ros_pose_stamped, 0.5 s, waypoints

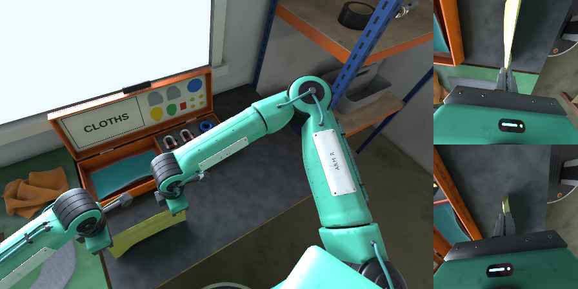R 462 2 130, 0 0 -100, -100 0 0, 2. L 458 203 129, 0 0 -100, -100 0 0, 2. Base. Camera 167 63 842, 51 -32 -80, -47 -88 6
right_pose: {position: {x: 0.4617, y: 0.0022, z: 0.1302}, orientation: {x: -0.708, y: 0.706, z: -0.001, w: 0.001}}
right_gripper: {position: 0.0021}
left_pose: {position: {x: 0.4581, y: 0.2034, z: 0.1289}, orientation: {x: -0.709, y: 0.705, z: -0.003, w: 0.001}}
left_gripper: {position: 0.0022}
base: {forward: 0.0000, left: 0.0000, turn_left: 0.000}

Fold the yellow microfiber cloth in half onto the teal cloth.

right_pose: {position: {x: 0.4947, y: 0.0015, z: 0.1805}, orientation: {x: -0.708, y: 0.706, z: -0.001, w: 0.001}}
right_gripper: {position: 0.0016}
left_pose: {position: {x: 0.4924, y: 0.2043, z: 0.1793}, orientation: {x: -0.709, y: 0.706, z: 0.000, w: 0.001}}
left_gripper: {position: 0.0024}
base: {forward: 0.0000, left: 0.0003, turn_left: 0.000}
